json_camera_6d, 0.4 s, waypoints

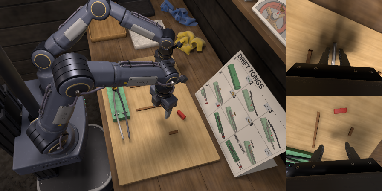R 75 58 948, -1 58 81, 59 66 -46, 63. L 103 -121 1197, -1 59 81, 50 70 -50, 28. Base. Camera 927, 1 -58 -81
{"right": {"position": [0.075, 0.058, 0.948], "rotation": [0.804, -0.481, 0.350, 0.595, 0.657, -0.464], "gripper": 0.063}, "left": {"position": [0.103, -0.121, 1.197], "rotation": [0.865, -0.402, 0.301, 0.502, 0.704, -0.502], "gripper": 0.028}, "base": [0.000, 0.000, 0.000]}

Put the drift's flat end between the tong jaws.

{"right": {"position": [0.075, 0.058, 0.948], "rotation": [0.804, -0.481, 0.350, 0.594, 0.657, -0.464], "gripper": 0.063}, "left": {"position": [0.102, -0.120, 1.197], "rotation": [0.860, -0.408, 0.306, 0.510, 0.701, -0.499], "gripper": 0.000}, "base": [0.000, 0.000, 0.000]}
